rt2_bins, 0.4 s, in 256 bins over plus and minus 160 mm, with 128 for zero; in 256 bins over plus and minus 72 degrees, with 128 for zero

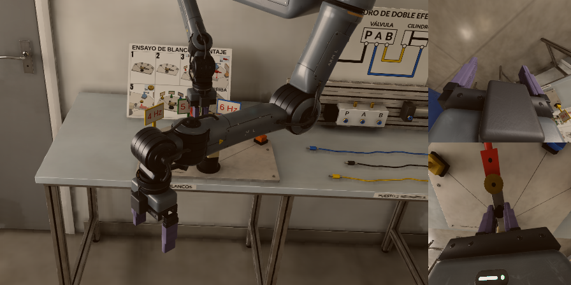R -19 -282 125, 0 0 -100, -92 40 0, 21. L 518 184 242, 0 0 -100, 0 -100 0, 94. Base. Camera 949 779 925, -60 -61 -53, -74 67 7

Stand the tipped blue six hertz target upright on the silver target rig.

0 129 128 128 129 128 128 129 128 128 128 128 128 128 0 128 128 128
